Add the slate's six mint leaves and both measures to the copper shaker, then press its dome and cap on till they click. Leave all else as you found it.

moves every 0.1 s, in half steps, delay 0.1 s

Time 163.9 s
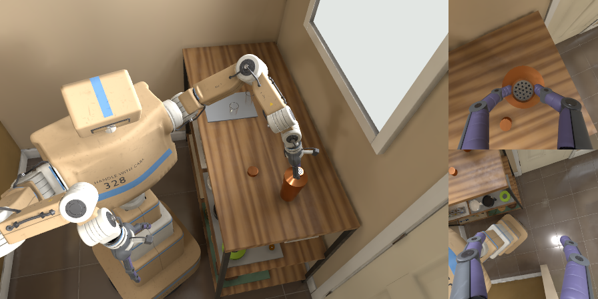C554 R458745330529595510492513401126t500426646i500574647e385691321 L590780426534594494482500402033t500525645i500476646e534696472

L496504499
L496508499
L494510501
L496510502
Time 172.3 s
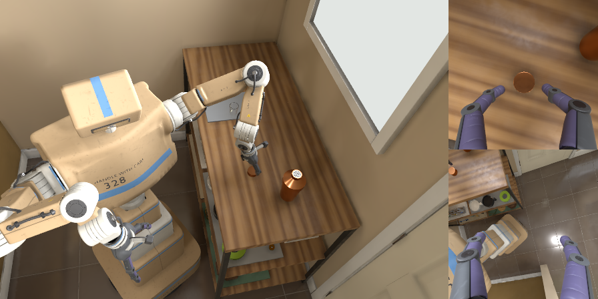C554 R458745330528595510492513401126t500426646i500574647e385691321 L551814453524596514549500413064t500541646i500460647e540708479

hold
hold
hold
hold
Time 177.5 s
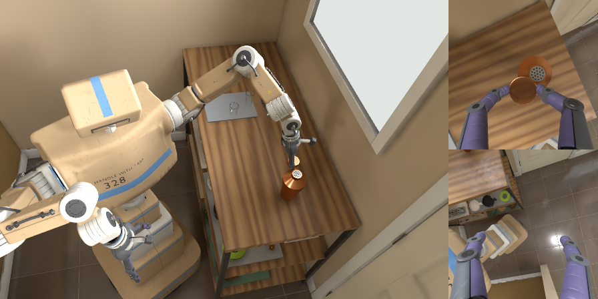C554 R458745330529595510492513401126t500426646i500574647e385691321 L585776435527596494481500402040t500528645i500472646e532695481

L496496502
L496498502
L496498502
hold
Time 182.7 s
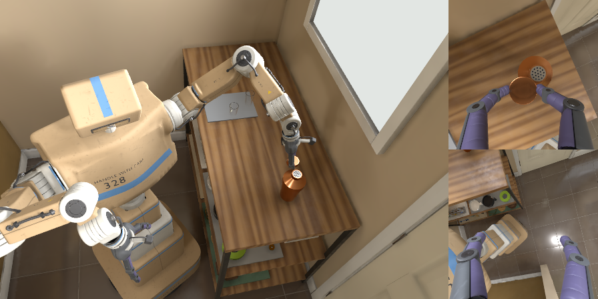C554 R458745330529595510492513401126t500426646i500574647e385691321 L585776436527596495481500402040t500528645i500472646e532695481

hold
hold
hold
hold
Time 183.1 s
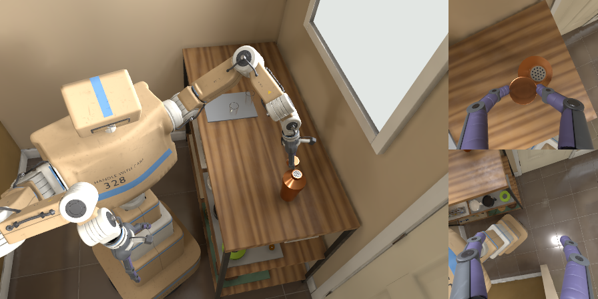C554 R458745330529595510492513401126t500426646i500574647e385691321 L585776436527596495481500402040t500528645i500472646e532695481

hold
hold
hold
hold
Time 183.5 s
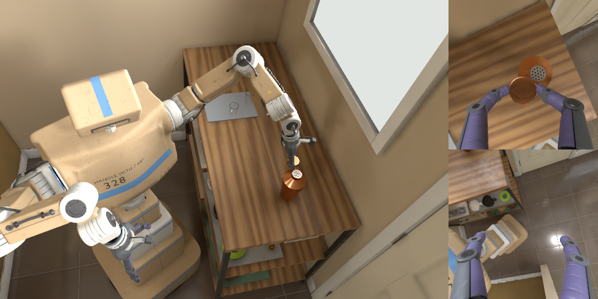C554 R458745330529595510492513401126t500426646i500574647e385691321 L585776436527596495481500402040t500528645i500472646e532695481

hold
hold
hold
hold
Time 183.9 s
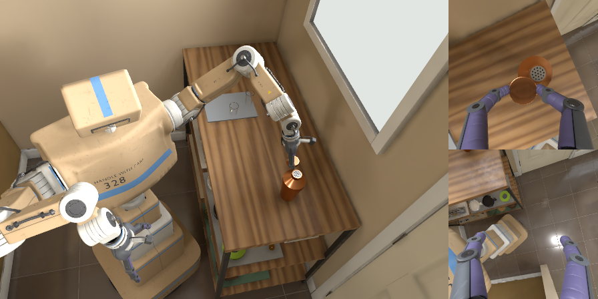C554 R458745330529595510492513401126t500426646i500574647e385691321 L585776436527596495481500402040t500528645i500472646e532695481

hold
hold
hold
hold
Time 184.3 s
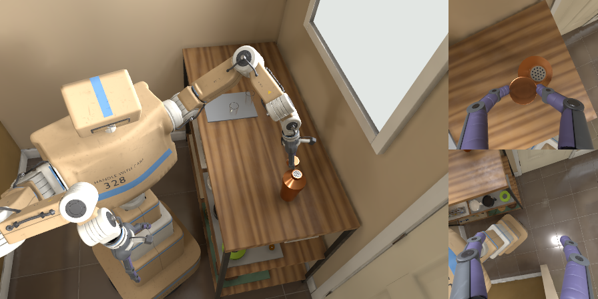C554 R458745330529595510492513401126t500426646i500574647e385691321 L585776436527596495481500402040t500528645i500472646e532695481

hold
hold
hold
hold
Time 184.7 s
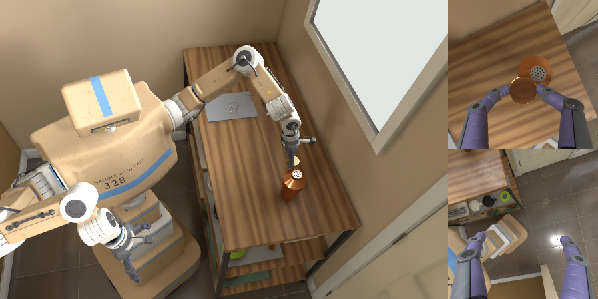C554 R458745330529595510492513401126t500426646i500574647e385691321 L585776436527596495481500402040t500528645i500472646e532695481

hold
hold
hold
hold
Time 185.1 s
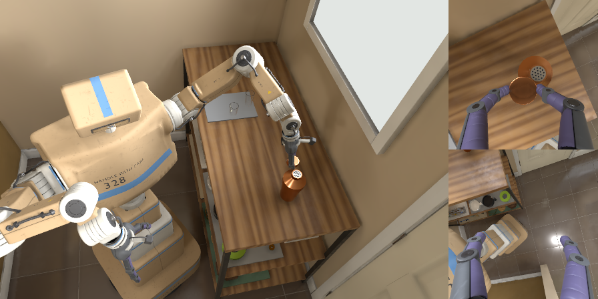C554 R458745330529595510492513401126t500426646i500574647e385691321 L585776436527596495481500402040t500528645i500472646e532695481

hold
hold
hold
hold
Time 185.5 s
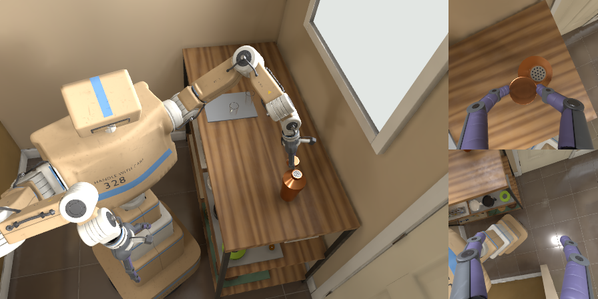C554 R458745330529595510492513401126t500426646i500574647e385691321 L585776436527596495481500402040t500528645i500472646e532695481

hold
hold
hold
hold
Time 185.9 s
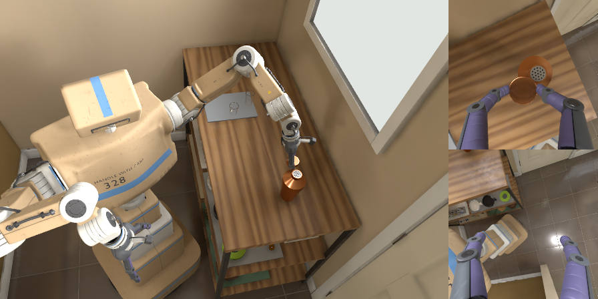C554 R458745330529595510492513401126t500426646i500574647e385691321 L585776436527596495481500402040t500528645i500472646e532695481

hold
hold
hold
hold
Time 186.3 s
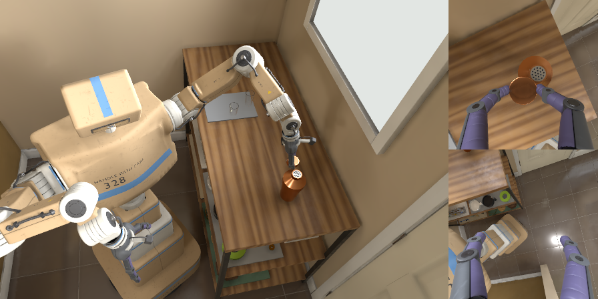C554 R458745330529595510492513401126t500426646i500574647e385691321 L585776436527596495481500402040t500528645i500472646e532695481

hold
hold
L497496498
L504494486
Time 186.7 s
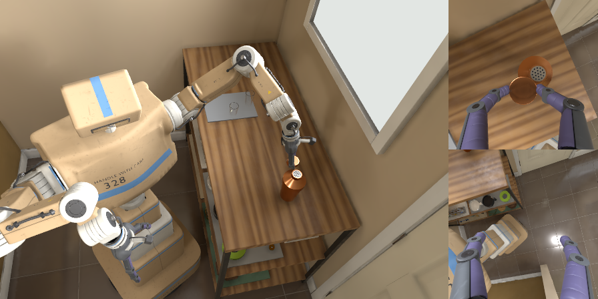C554 R458745330529595510492513401126t500426646i500574647e385691321 L585776436527596495481500402040t500528645i500472646e532695481

L511494472
L517498463
L518504462
L511510472
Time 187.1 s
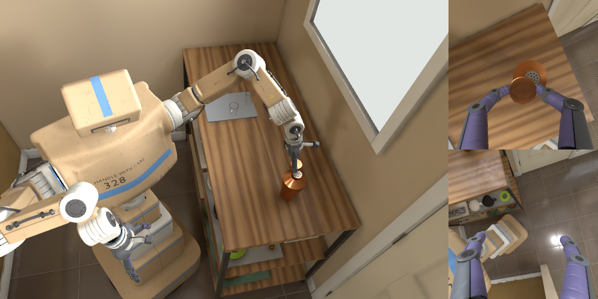C554 R458745330529595510492513401126t500426646i500574647e385691321 L588776430527596495481500402040t500528645i500472646e533694474

L504514486
L501510496
hold
hold
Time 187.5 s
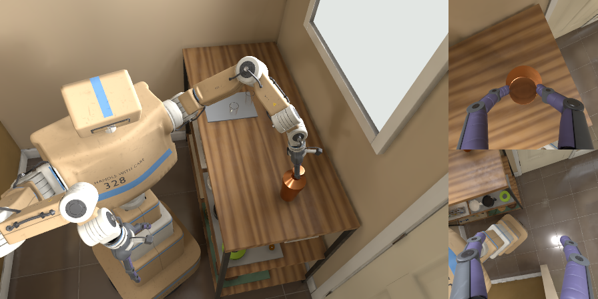C554 R458745330529595510492513401126t500426646i500574647e385691321 L590779427527596495482500402040t500528645i500472646e534696470

hold
hold
hold
hold
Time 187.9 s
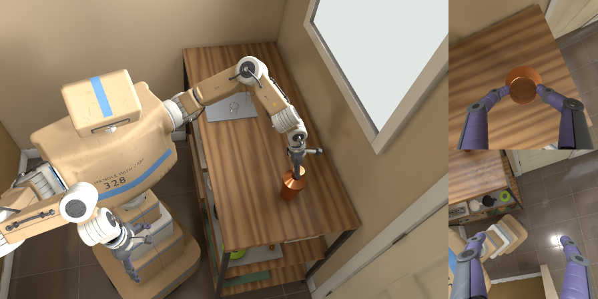C554 R458745330529595510492513401126t500426646i500574647e385691321 L590779426527596495481500402040t500528645i500472646e534696470

hold
hold
L496496499
L496500499
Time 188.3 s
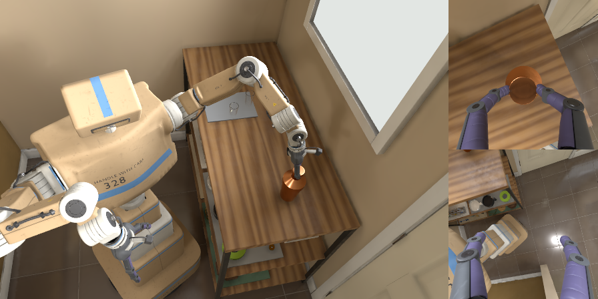C554 R458745330529595510492513401126t500426646i500574647e385691321 L590779426527596495481500402040t500528645i500472646e534696470

L497506498
L497510498
L496512499
L496512502
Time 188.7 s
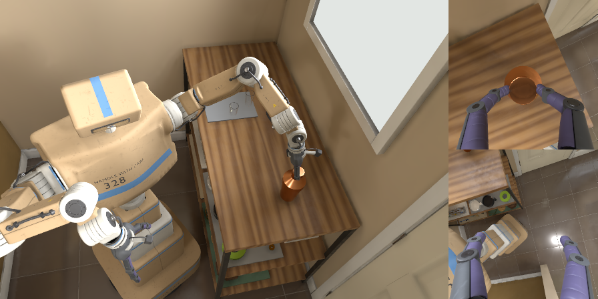C554 R458745330529595510492513401126t500426646i500574647e385691321 L590781426527596495481500402040t500528645i500472646e535697470

L496512502
L496514502
L496514502
L498512503
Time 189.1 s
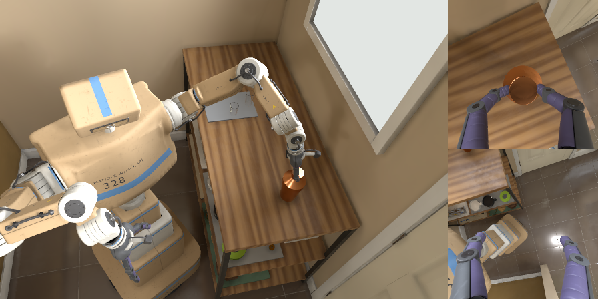C554 R457745330529595510492513401126t500426646i500574647e385691321 L590782426528596495481500402040t500529645i500472645e535697469

L498512503
hold
hold
L499496502500500500500
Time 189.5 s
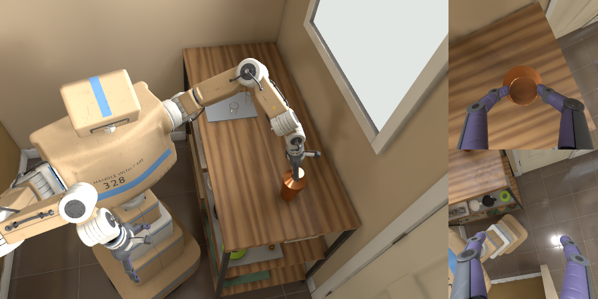C554 R457745330529595510492513401126t500426646i500574647e385691321 L590783426528596495482500402040t500529645i500472645e536697469

L498486503499500502500
L498478503
L497478505
hold
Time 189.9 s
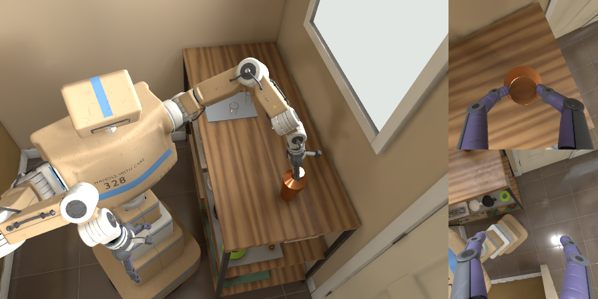C554 R458745330528595510492513401126t500426646i500574647e385691321 L590781426527596495482500402040t500529645i500472646e535697469

hold
hold
hold
hold
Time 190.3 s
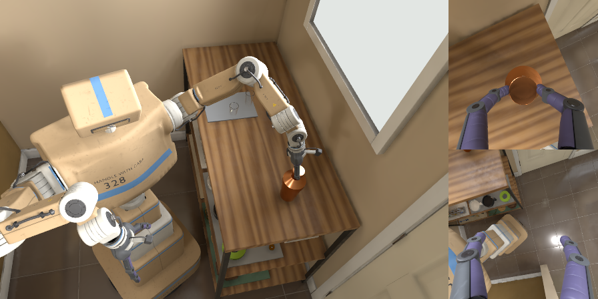C554 R458745330529595510492513401126t500426646i500574647e385691321 L590779426527596495482500402040t500529645i500472646e534696470

hold
L496500499
L496506499
L496510499
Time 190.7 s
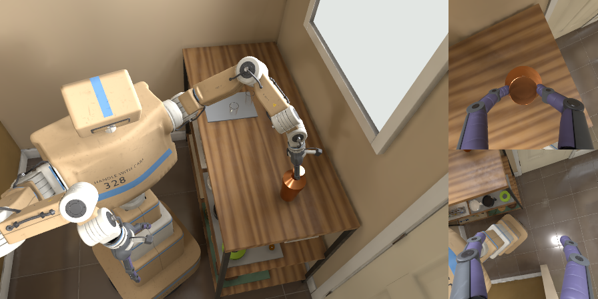C554 R458745330529595510492513401126t500426646i500574647e385691321 L590780426527596495482500402040t500529645i500472646e535696470

L496510499
L497510501
L497510501
L496510502
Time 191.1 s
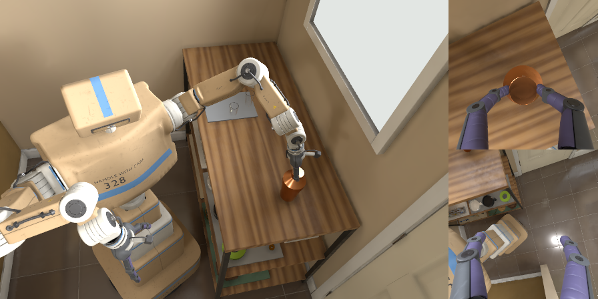C554 R458745330529595510492513401126t500426646i500574647e385691321 L590783426527596495482500402040t500529645i500472646e535697470

L494512501
L496512499
L497510501
L497510501
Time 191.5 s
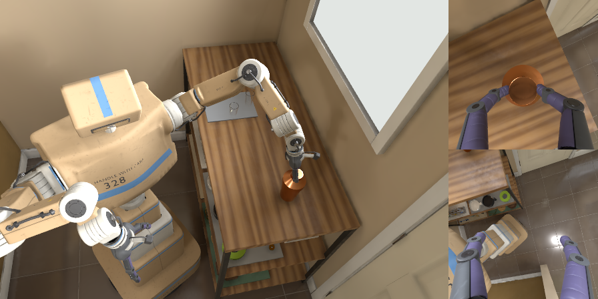C554 R458745330529595510492513401126t500426646i500574647e385691321 L590785426527596494482500402040t500528645i500471645e536698470

hold
hold
hold
L497498501t500487496i500521494
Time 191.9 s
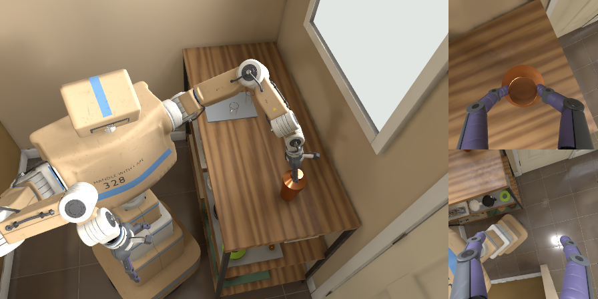C554 R457745330529595510492513401126t500426646i500574647e385691321 L590786426528596494482499402040t500528645i500471645e536699470

L497500501t500499500i500502500
Lt500502500i500499500
Lt500504500i500497500
Lt500510500i500492500
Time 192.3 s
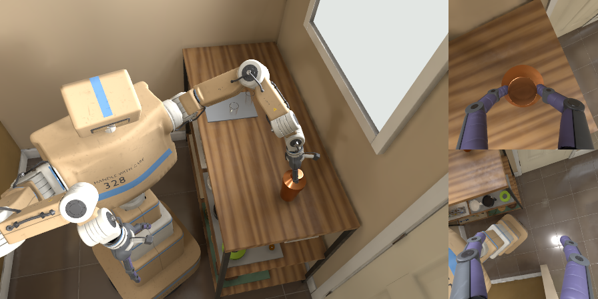C554 R458745330528595510492513401126t500426646i500574647e385691321 L590786426527596494482500402043t500529645i500469646e536699469

Lt500510501i500491501
hold
Li500497500
hold
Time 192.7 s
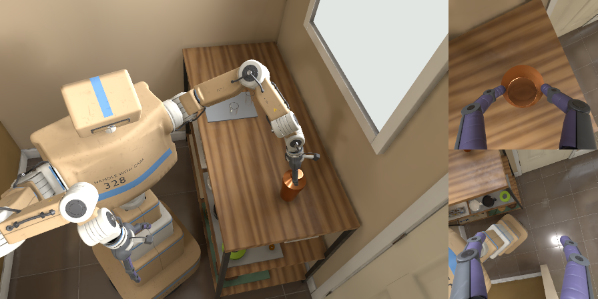C554 R458745330529595510492513401126t500426646i500574647e385691321 L590786426527596495481500402062t500539646i500461647e536699469

hold
hold
hold
hold
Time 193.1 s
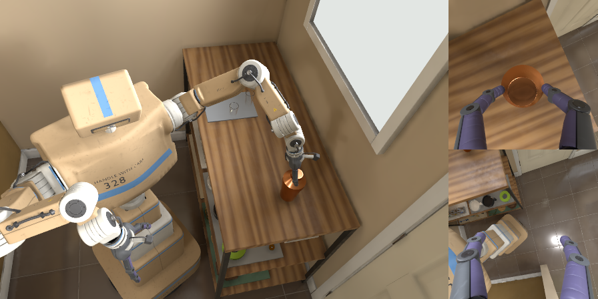C554 R458745330529595510492513401126t500426646i500574647e385691321 L590786426527596495482500402064t500540646i500460646e536699469

hold
hold
hold
hold
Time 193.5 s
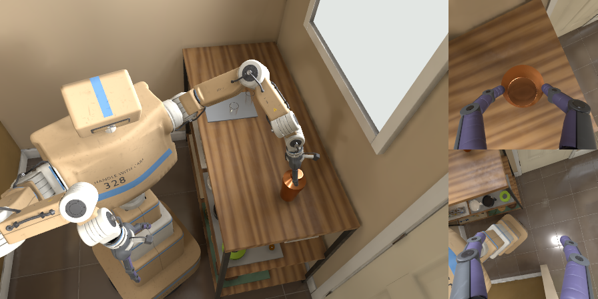C554 R458745330529595510492513401126t500426646i500574647e385691321 L590786426527596495482500402064t500540646i500460646e536699469

hold
hold
hold
hold
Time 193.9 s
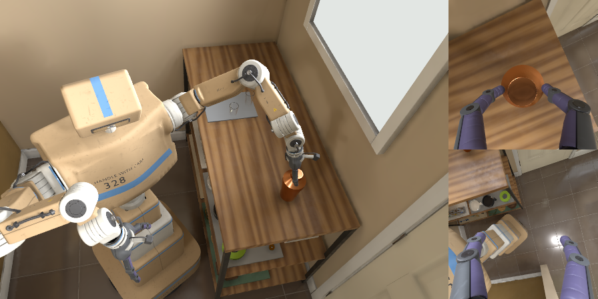C554 R458745330529595510492513401126t500426646i500574647e385691321 L590786426527596495482500402064t500540646i500460646e536699469

hold
hold
hold
hold
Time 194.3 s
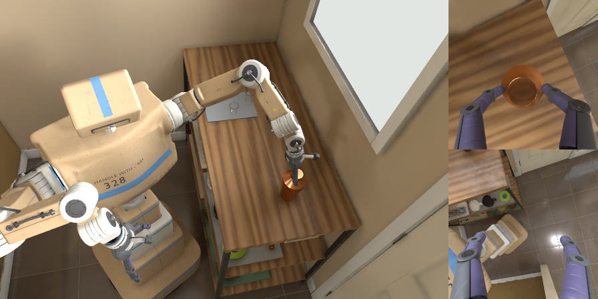C554 R458745330529595510492513401126t500426646i500574647e385691321 L590786426527596495482500402064t500540646i500460646e536699469

hold
hold
hold
hold
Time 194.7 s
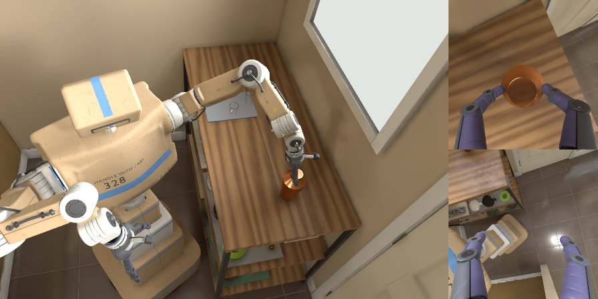C554 R458745330529595510492513401126t500426646i500574647e385691321 L590786426527596495482500402064t500540646i500460646e536699469

hold
hold
hold
hold
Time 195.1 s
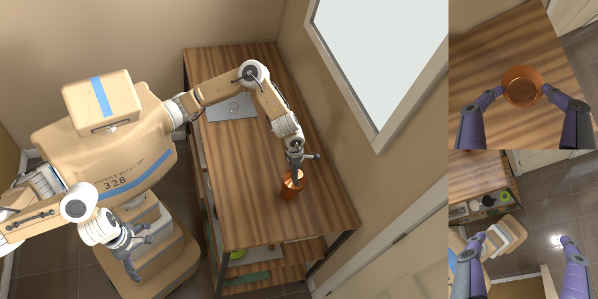C554 R458745330529595510492513401126t500426646i500574647e385691321 L590786426527596495482500402064t500540646i500460646e536699469

hold
hold
hold
hold
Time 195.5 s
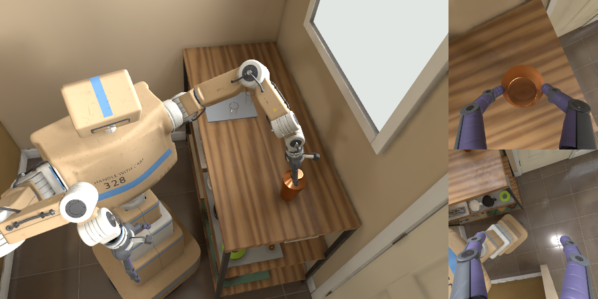C554 R458745330529595510492513401126t500426646i500574647e385691321 L590786426527596495482500402064t500540646i500460646e536699469

hold
hold
hold
hold
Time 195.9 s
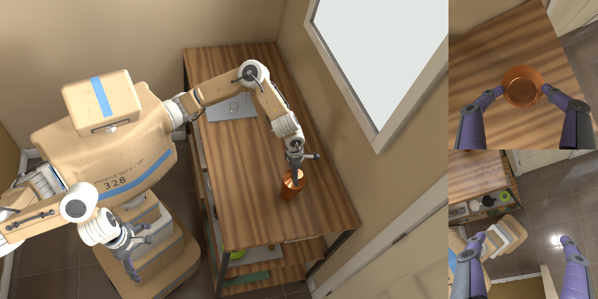C554 R458745330529595510492513401126t500426646i500574647e385691321 L590786426527596495482500402064t500540646i500460646e536699469

hold
hold
hold
hold
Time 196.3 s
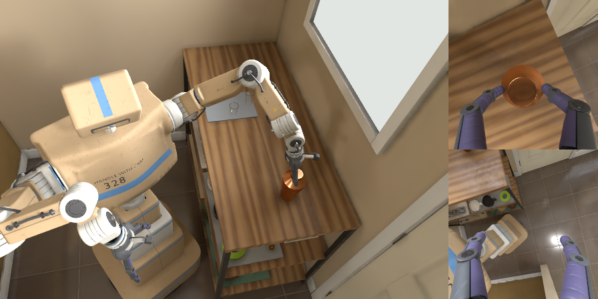C554 R458745330529595510492513401126t500426646i500574647e385691321 L590786426527596495482500402064t500540646i500460646e536699469

hold
hold
hold
hold
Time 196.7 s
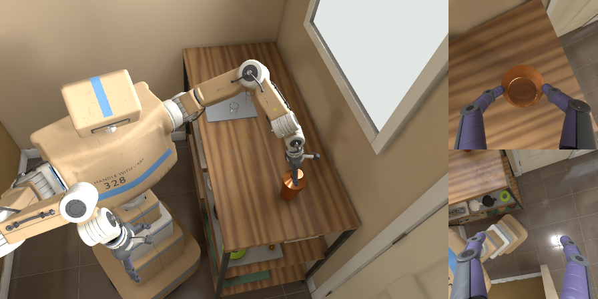C554 R458745330529595510492513401126t500426646i500574647e385691321 L590786426527596495482500402064t500540646i500460646e536699469

hold
hold
hold
L491472503
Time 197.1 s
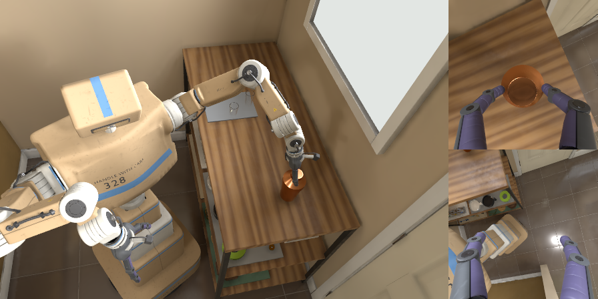C554 R458745330529595510492513401126t500426646i500574647e385691321 L590786426527596495482500402064t500540646i500460646e536699469

L482448505
L461432508e480474520
L440432511e479478532
L425440516e477478540
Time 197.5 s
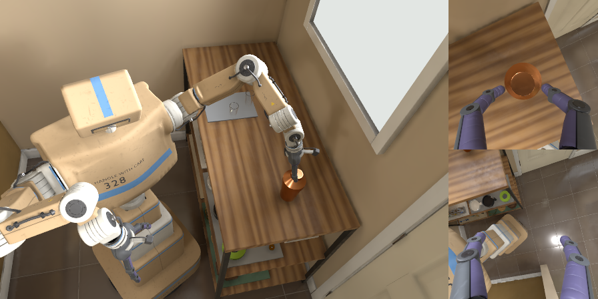C554 R458745330528595510492513401126t500426646i500574647e385691321 L587778427527596494481500402064t500540646i500460646e533695473

L420454517
L428468515
L445480512
L467490507
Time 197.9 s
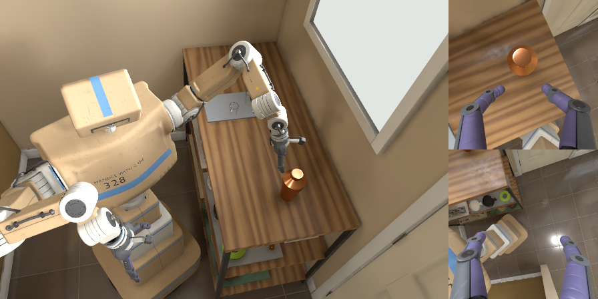C554 R457745330528595510492513401126t500426646i500574647e385691321 L572768430528596494481499402064t500540646i500460646e528691482

hold
hold
hold
hold
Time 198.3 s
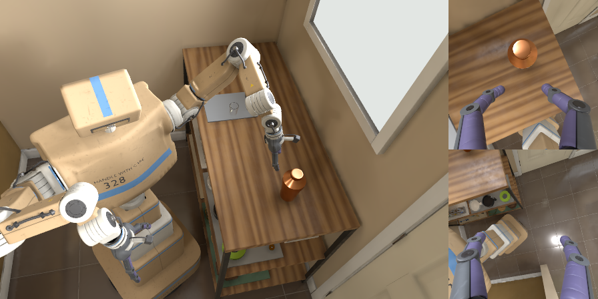C554 R458745330528595510492513401126t500426646i500574647e385691321 L568767430527596494482500402064t500540646i500460646e527690483

hold
hold
hold
hold
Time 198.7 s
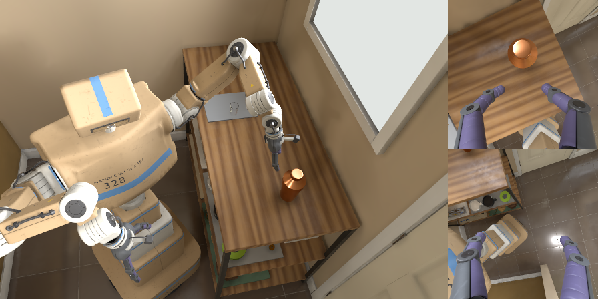C554 R458745330529595510492513401126t500426646i500574647e385691321 L568767431527596495482500402064t500540646i500460646e527690483

hold
hold
hold
hold
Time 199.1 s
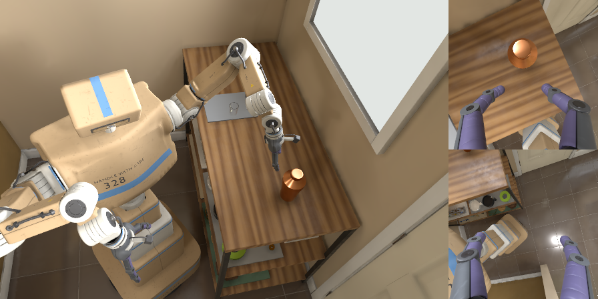C554 R458745330529595510492513401126t500426646i500574647e385691321 L568767430527596495482500402064t500540646i500460646e527690483

hold
hold
hold
hold
